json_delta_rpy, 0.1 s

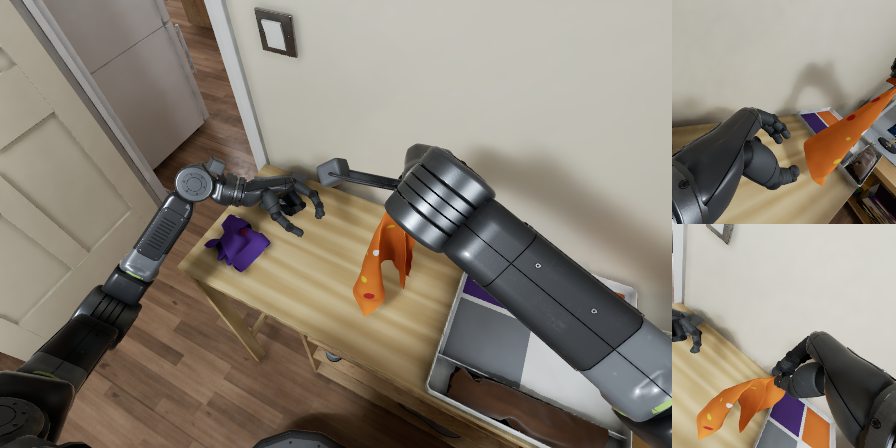R 526 -38 1192, 16 11 -98, 97 19 18, 0, tips 15 40 125, 24 50 126, 7 47 126, -10 43 56, -22 41 51. L 520 154 1030, -19 -84 -50, -97 22 0, 42, tips 15 -18 124, 24 -75 125, 6 -75 125, -10 -40 66, -21 -39 60. Base. Camera 182 -123 1613, 50 31 -81, 47 -88 -5

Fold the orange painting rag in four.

{"right": {"position": {"x": -0.8, "y": -0.1, "z": -0.5}, "rotation": {"roll": -0.2, "pitch": 0.1, "yaw": 3.2}}}
